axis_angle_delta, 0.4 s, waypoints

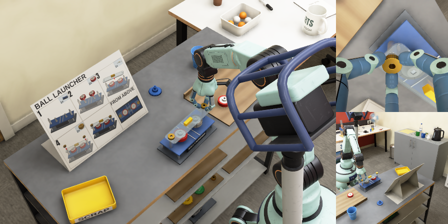R 386 -200 120, -1 1 -100, -3 100 1, 20, tips 0 -18 146, 16 9 145, -16 9 146. Base. Camera -67 864 1367, 34 -58 -75, -87 -49 -2

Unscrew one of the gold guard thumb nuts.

position: -0.1 0.0 0.1; rotation: 0.01 -0.01 1.00 43.1; gripper: 0.6; thumb: 0.0 0.4 -0.1; index: -0.4 -0.3 -0.2; middle: 0.5 -0.3 -0.2
base: 0.0 0.0 0.0
